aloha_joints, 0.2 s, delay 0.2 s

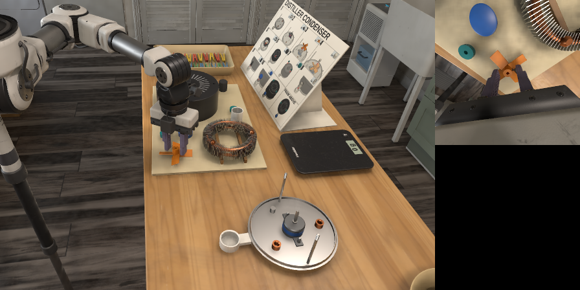R joints -86 87 95 134 95 88 70, 565 106 35, 0 -1 -100, 87 -49 1, 36. Torso joints 690. Base. Camera 560 -615 632, 12 77 -63, 99 -12 5
[-1.496, 1.518, 1.650, 2.347, 1.659, 1.543, 1.226, 0.32, 0.690, 0.000, 0.000, 0.000]

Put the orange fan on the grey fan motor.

[-1.497, 1.518, 1.649, 2.347, 1.658, 1.544, 1.225, 0.00, 0.690, 0.000, 0.000, 0.000]
